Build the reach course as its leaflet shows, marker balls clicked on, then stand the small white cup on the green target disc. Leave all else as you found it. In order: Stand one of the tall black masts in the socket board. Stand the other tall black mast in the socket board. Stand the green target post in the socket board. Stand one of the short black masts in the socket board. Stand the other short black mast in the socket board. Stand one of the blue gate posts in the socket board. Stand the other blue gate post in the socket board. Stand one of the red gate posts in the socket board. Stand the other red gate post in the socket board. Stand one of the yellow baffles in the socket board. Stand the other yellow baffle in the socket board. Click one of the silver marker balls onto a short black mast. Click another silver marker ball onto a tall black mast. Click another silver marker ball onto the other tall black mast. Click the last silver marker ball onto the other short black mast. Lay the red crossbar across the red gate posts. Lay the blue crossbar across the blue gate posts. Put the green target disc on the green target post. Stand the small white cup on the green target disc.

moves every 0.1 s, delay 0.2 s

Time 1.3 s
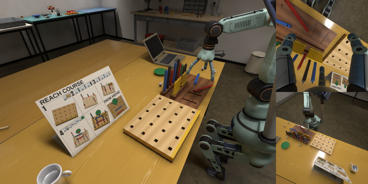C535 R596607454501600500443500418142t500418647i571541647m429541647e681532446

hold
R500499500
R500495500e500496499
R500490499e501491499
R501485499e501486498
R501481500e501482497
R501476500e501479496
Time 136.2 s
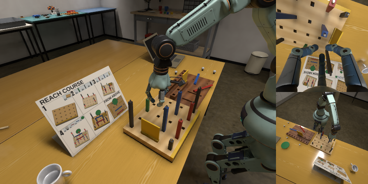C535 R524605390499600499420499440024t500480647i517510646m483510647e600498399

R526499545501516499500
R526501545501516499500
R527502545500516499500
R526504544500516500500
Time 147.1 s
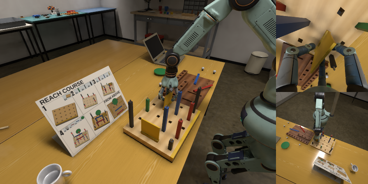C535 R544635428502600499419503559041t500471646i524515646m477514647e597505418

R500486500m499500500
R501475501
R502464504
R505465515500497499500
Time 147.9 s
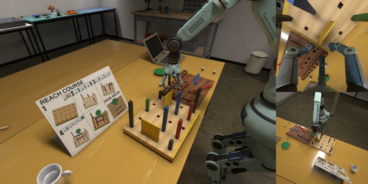C535 R547618438502600499415503553042t500470647i525515646m475515646e606497418

R517507548500490500500
R516508548500490500500
R517510548501490500500
R517510548501490500500
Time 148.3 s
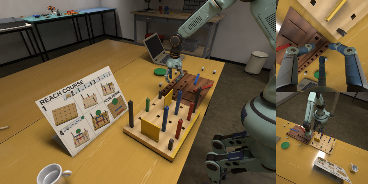C535 R555621463502600498408503538043t500470647i525515646m475515646e608500430

R517510547501490500500
R516510548501490500500
R516511548501491501500
R517512548501491501500
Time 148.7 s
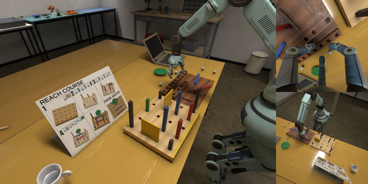C535 R562626484502600499403502523043t500470647i525515646m475515646e609505441

R517512548501490500500
R516512547501490500500
R516512546501491500500
R517512547501490500500
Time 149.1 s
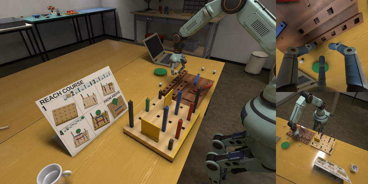C535 R569631505501600499400501509043t500470647i525515646m475515646e611514453

R516513548501490500500
R516513547501490500500
R516514547501491501500
R516514545501491501500
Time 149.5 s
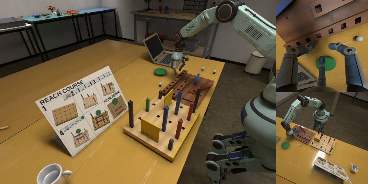C535 R575636524501600499400501495042t500470647i525515646m475515646e613523462

R516516544501491500500
R513517536501493500500
R507518522501496500500
R503514509501498500500
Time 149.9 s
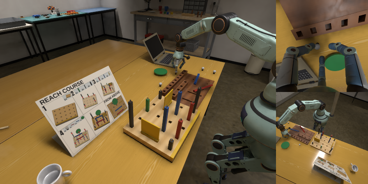C535 R582643543501600499402501481042t500470647i525515646m475514646e617540473

R501508503
hold
hold
hold
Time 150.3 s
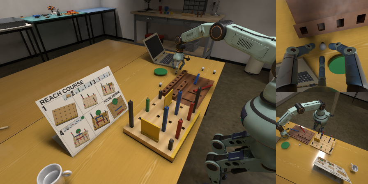C535 R583647547501600500402501479042t500470647i525515646m475514646e619550476

hold
R499508500
R499515500
R500517500
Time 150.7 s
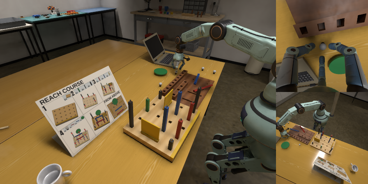C535 R583648548501600500402501479042t500470647i525515646m475514646e619550476

R500515500
R500510500
hold
hold
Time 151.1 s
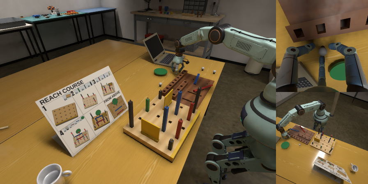C535 R583655547501600500402501479042t500470647i525515646m475514646e618555477

Rt500506500i495497500m505497500
Rt500512500i490494500m510494500
Rt500512500i490494500m510494500
Rt500502499i498498499m503499499
Rt500506498i493495497m508496497
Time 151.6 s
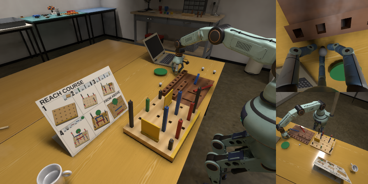C535 R583655548501600500402501479024t500481647i518511647m482510647e618556477

Rt500509496i488493494m512493494
R500499499t500512495i485492492m515491492
R499491498i486493493
R497482495
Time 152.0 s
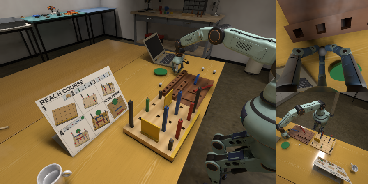C535 R583655547501600500402501479018t500483646i515508645m485508646e618555477

R491478482m513493493
R485478468
R480480460500501500500
R479482457
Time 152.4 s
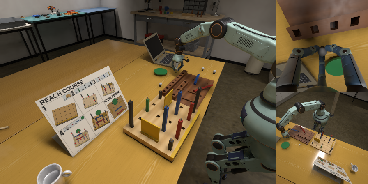C535 R579646540500600500402500479018t500483645i515509645m485508645e616542472

R479484456499501500500
R478485455
R478486456499501500500
R478486456
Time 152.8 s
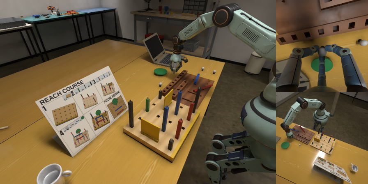C535 R570639520500600500402500480018t500483645i515509645m485508645e611526461

R478486455499501500500
R478487455
R478487456499501499500
R478487456
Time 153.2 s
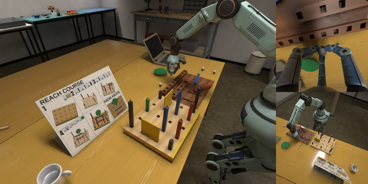C535 R562633502500600500402500482018t500483645i515509645m485508645e608518453

R478488455499501500500
R478488455
R478488455500501500500
R478488454
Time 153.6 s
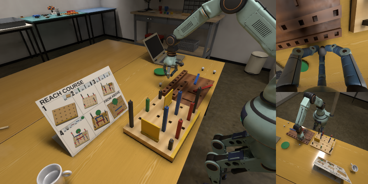C535 R552628483501600500401501483018t500483645i515509645m485508645e605510442

R478489455499501500500
R478490455
R478491456499501500500i487492493m514494493
R480495460
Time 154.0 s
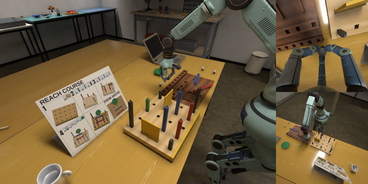C535 R543623462501600500401501484018t500483645i515509645m485508645e602506431

R486503472
R493510485
R497508495
R499503499
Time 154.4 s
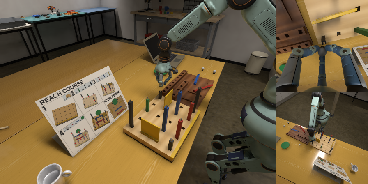C535 R536622447501600500401501485018t500483645i515508645m486509645e599505424

hold
hold
hold
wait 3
R500501500501500499500
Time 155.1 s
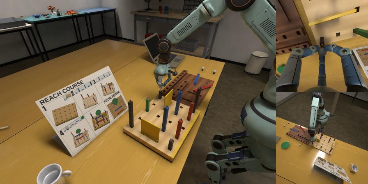C535 R535624447501600500401501485018t500483645i515508645m486509645e598506424

R500502500501500498500
R499502500501501497500i486494493m513493493
R500502500501501497500
R500502500502500497500
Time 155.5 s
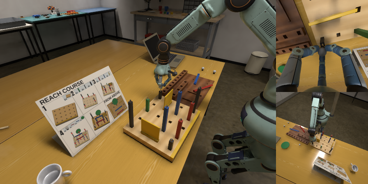C535 R535624447503600501401503485018t500483645i515508645m486509645e598506424

R499502500
R500503500
R500505500
R500506500
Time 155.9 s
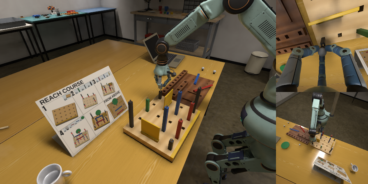C535 R535625447506600503401507486018t500483645i515509645m485509645e596508423

R500505500
R500505500
R500505500
R500505500
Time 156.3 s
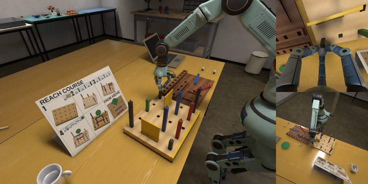C535 R535627447506600503401507486018t500483645i515509645m485509645e595509424

R500505500
R500505500
R500505500
R501505500
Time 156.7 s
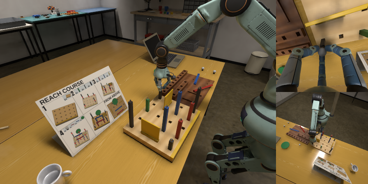C535 R535630447506600503401507486018t500483645i515509645m485509645e594510424

R501505500
R500500500
hold
hold
